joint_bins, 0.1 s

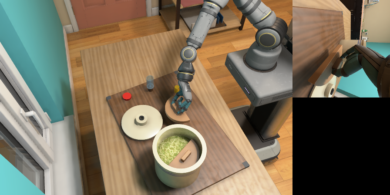R joints 50 47 61 114 24 16 -142, 517 131 891, 60 9 -79, -15 99 0, 26, tips 13 13 105, 12 64 105, 5 38 53. Torso joints 530. Base. Camera 770 701 1742, -14 -61 -78, -96 28 -5

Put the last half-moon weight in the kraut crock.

115 123 118 116 131 126 141 33 128 128 128 128 128 128 128 128 128 128 128 128 128
